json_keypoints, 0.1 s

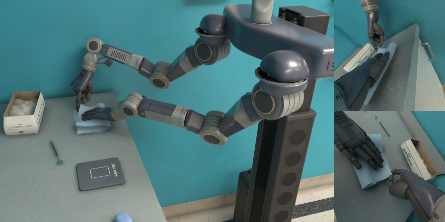R 515 -486 901, -14 -9 -99, 82 55 -17, 0, tips 33 78 94, 29 110 121, 5 40 64, -10 38 59, -22 38 55. L 468 -327 847, 16 -22 -96, -56 78 -27, 30, tips 56 -104 74, 27 -144 96, 5 -153 102, -18 -144 98, -40 -121 88. Camera 604 929 1584, -26 -85 -46, -96 29 1
{"right": {"points": [532.2, -474.7, 1019.2, 507.1, -491.4, 902.6, 523.5, -480.5, 899.2], "thumb": [32.9, 78.4, 94.1], "index": [28.8, 110.0, 121.3], "middle": [5.5, 40.1, 64.3], "ring": [-9.9, 38.0, 58.5], "little": [-22.2, 37.6, 54.8]}, "left": {"points": [448.6, -300.2, 962.7, 453.7, -307.2, 840.5, 481.7, -346.1, 854.1], "thumb": [55.7, -103.7, 74.2], "index": [26.7, -143.8, 95.6], "middle": [4.5, -153.3, 102.0], "ring": [-17.5, -144.5, 97.9], "little": [-39.6, -120.6, 88.2]}}

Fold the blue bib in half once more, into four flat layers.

{"right": {"points": [532.5, -474.5, 1017.9, 506.8, -491.6, 901.5, 523.2, -480.7, 898.0], "thumb": [32.6, 77.7, 94.0], "index": [29.5, 108.3, 121.4], "middle": [5.5, 40.1, 64.2], "little": [-22.0, 37.7, 54.8]}, "left": {"points": [453.7, -300.0, 961.8, 458.7, -307.2, 839.5, 486.7, -345.8, 853.0], "index": [26.5, -143.9, 95.8], "middle": [4.6, -153.3, 102.1], "ring": [-17.4, -144.7, 98.1], "little": [-40.3, -122.9, 84.9]}}
